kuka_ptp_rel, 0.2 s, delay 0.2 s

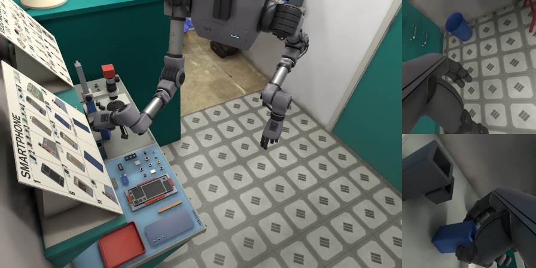R joints 15 -6 72 -59 -86 53, 470 -367 911, -34 -39 -85, 56 -82 15, 35, tips 15 21 124, 23 71 126, 5 71 125, -12 43 55, -28 40 50. L joints -58 7 127 -1 -52 0, 80 304 829, -33 10 -94, -94 7 34, 79, tips 15 0 124, 25 -93 125, 5 -94 126, -11 -40 66, -27 -38 59. Torso joints 569. Base. Camera 1090 380 1857, -62 -27 -73, -45 89 5

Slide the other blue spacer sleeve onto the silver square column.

R: PTP_REL {A1 0.41, A2 -0.38, A3 0.44, A4 -0.30, A5 -0.57, A6 -0.66}
R: GRIP(52.3)
R: SET_thumb({thumb_x 0.0, thumb_y -2.3, thumb_z 0.3})
R: SET_index({index_x 0.5, index_y 2.6, index_z 0.0})
R: SET_middle({middle_x 0.0, middle_y 2.6, middle_z 0.0})
R: SET_ring({ring_x 0.0, ring_y -0.5, ring_z 2.5})
R: SET_little({little_x 0.9, little_y -1.8, little_z 3.8})
L: GRIP(78.8)
